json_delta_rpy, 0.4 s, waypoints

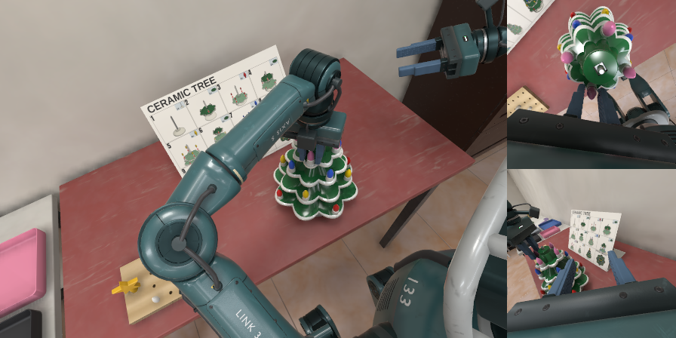R 484 -246 1111, 59 76 -26, 79 -61 0, 56. L 415 33 1041, 0 0 -100, -74 -67 0, 23. Base. Camera 128 231 1518, 56 -13 -82, -43 -89 -15

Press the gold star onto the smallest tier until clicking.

{"right": {"position": {"x": -0.2, "y": 0.0, "z": 0.0}}, "left": {"position": {"x": 0.1, "y": 0.1, "z": 5.9}, "grip": 0.25}}
